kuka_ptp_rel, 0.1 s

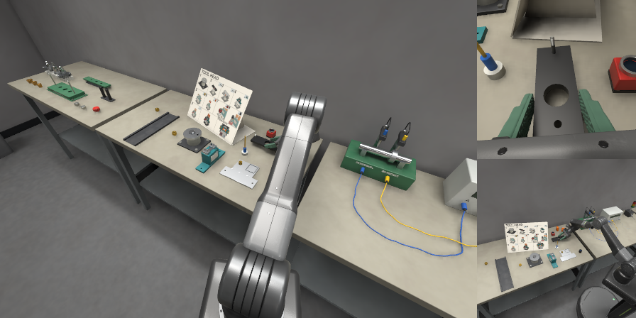R joints 14 75 41 61 65 74, 794 -27 41, 36 73 -58, 90 -44 0, 54. Torso joints 539. Base. Camera -84 11 736, 72 11 -68, 14 -99 0

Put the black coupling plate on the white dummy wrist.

GRIP(43.6)
